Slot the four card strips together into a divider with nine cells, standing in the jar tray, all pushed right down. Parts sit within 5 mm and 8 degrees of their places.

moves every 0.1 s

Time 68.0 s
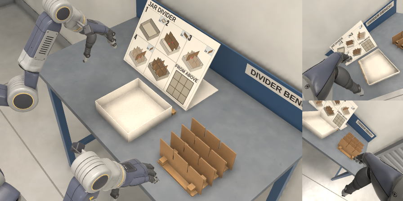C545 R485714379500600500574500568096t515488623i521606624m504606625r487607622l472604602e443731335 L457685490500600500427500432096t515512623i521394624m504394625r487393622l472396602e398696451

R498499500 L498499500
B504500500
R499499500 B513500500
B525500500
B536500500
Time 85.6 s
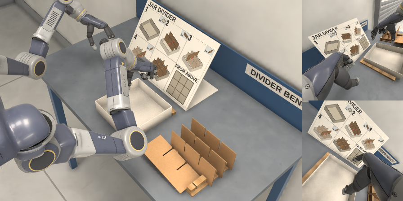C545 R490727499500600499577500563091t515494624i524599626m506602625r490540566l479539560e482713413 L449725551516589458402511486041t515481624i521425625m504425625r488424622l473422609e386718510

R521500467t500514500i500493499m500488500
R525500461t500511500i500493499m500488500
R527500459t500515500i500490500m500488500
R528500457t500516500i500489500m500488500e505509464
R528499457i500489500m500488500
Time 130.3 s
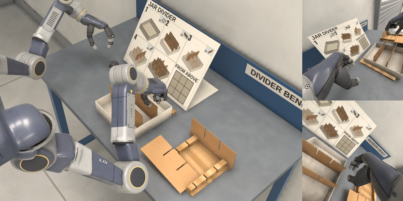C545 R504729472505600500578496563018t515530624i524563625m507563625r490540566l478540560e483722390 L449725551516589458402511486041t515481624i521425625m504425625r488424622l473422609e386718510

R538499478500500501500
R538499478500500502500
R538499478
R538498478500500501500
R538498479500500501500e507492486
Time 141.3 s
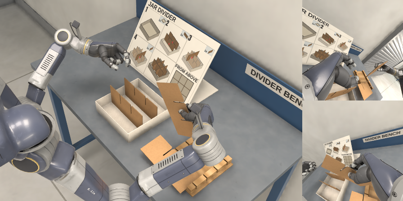C545 R525708444440546565574501568000t515539624i524552626m506554625r490543556l478542551e476729373 L474705496556524421418501442030t515476624i524431626m506431625r490460566l479461559e385740472

R490498500508499507500 L512499480496497497500
R490498500508499507500 L511499479496497497500
R489498500507500506500 L511500479496497497500
R489498500507500506500 L511500479496497497500
R489497500507500507500 L511499478496497496500
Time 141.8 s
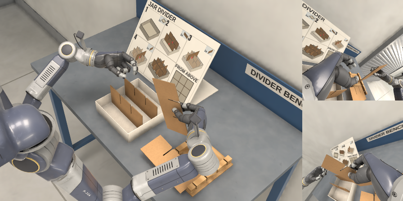C545 R520707445435529570573500568000t515539624i524552626m506554625r490543556l478542551e471733375 L481705485562515423422501438030t515476624i524431626m506431625r490460566l479461559e381743466

R490498500507500507500 L511499478496498496500
R489498500508500507500 L511500478496498497500
R489498501508500507500 L511500479495497497500
R489498501507500507500 L511500478495497497500
R490498500507500507500 L510499479496497497500
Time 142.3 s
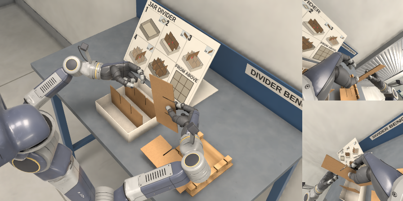C545 R515705445432510573573501568000t515539624i524552626m506554625r490543556l478542551e464738377 L488705473566505425425500434030t515476624i524431626m506431625r490460566l479461559e376744461

R491498500506500506500 L509499482497497497500
R492498500505500504500 L507500485497498498500
R494499500504500503500 L505500490498499498500
R495499500 L503499495
R497499500501500501500 L500499498
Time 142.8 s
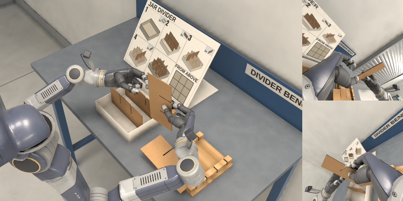C545 R512705445432500573573500568000t515539624i524552626m506554625r490543556l478542551e459740378 L491705467568500426426500432030t515476624i524431626m506431625r490460566l479461559e375745459

hold
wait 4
L498500501
hold
hold
hold
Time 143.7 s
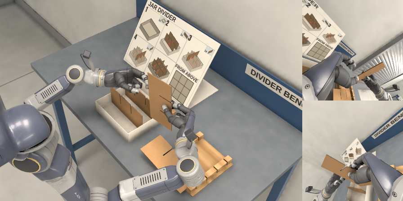C545 R512705445432500573573500568000t515539624i524552626m506554625r490543556l478542551e459740378 L491705467568500426426500432030t515476624i524431626m506431625r490460566l479461559e375745459

L499499499500499500500t500496501i500505500m500505500
L500500497500498499500
L502501494500497498500
L503502493500496498500t500496499i500503499
L503503492500495498500t500490497i499505498m500505498r500499498l500499498
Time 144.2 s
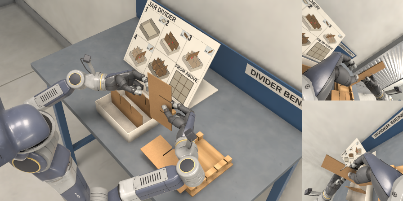C545 R512705445432500573573500568000t515539624i524552626m506554625r490543556l478542551e459740378 L493705465571498430430502429019t516470624i524437625m506436625r490460566l479461559e373745459

L503503490500495498500t500499500i500500499m500501500r500500501l500499500
L505502489500496498500i500498501r500500501l500500501
L507501490500497498500m500498501
L509499490i500499501
L510498490
